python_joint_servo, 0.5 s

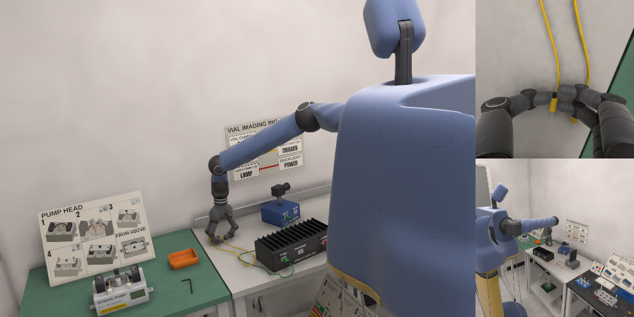R joints 88 6 -118 60 -60 13 64, 925 45 2, 2 8 -100, 9 99 8, 7, tips 0 -16 157, 15 14 160, -15 14 160. Torso joints 822. Base. Camera -505 833 860, 81 -52 -29, -56 -82 -11
arm.servo_j([1.529, 0.096, -2.055, 1.052, -1.042, 0.220, 1.121])
arm.gripper.move(0.007)
arm.move_thumb(0.000, -0.016, 0.157)
arm.move_index(0.015, 0.014, 0.160)
arm.move_middle(-0.015, 0.014, 0.160)
torso.move(0.822)
base.move(0.000, 0.000, 0.000)

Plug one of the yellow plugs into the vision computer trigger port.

arm.servo_j([1.527, 0.097, -2.054, 1.052, -1.039, 0.220, 1.120])
arm.gripper.move(0.006)
arm.move_thumb(0.000, -0.018, 0.158)
arm.move_index(0.015, 0.005, 0.160)
arm.move_middle(-0.015, 0.015, 0.160)
